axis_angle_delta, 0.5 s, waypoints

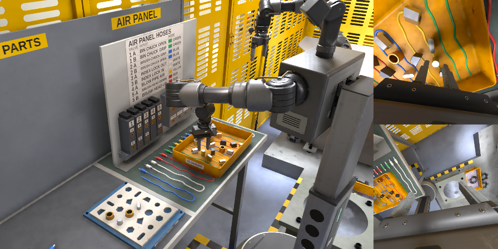R 565 -386 367, 0 0 -100, 0 -100 0, 110. L 454 192 54, 0 -1 -100, 51 86 -1, 33. Base. Camera -390 1188 936, 60 -62 -50, -71 -70 2

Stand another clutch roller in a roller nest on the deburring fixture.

right position: 0.0 -0.1 0.0
left position: -0.1 0.0 -2.3; rotation: 0.68 -0.40 0.61 0.9
base: 0.0 0.0 0.0
